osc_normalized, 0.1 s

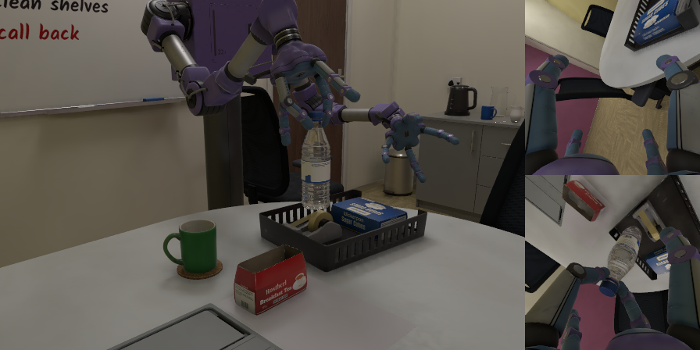R 796 -277 311, 48 -2 -88, 3 100 0, 20, tips 0 -20 178, 115 0 177, 0 19 178, -124 0 174. L 708 275 153, 81 -50 -29, -57 -78 -24, 195, tips 0 110 179, 110 0 179, 0 -110 179, -110 0 179. Camera 1499 -977 456, -76 60 -26, 62 78 -2

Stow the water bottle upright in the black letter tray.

[0.049, 0.104, -0.024, -0.001, 0.005, 0.022, 0.95, 0.000, 0.000, 0.000, 0.000, 0.000, 0.000, 0.000, 0.000, 0.000, 0.000, 0.000, 0.000, 0.000, 0.000, 0.000, 0.000, 0.000, 0.000, -1.00, 0.000, 0.000, 0.000, 0.000, 0.000, 0.000, 0.000, 0.000, 0.000, 0.000, 0.000, 0.000]
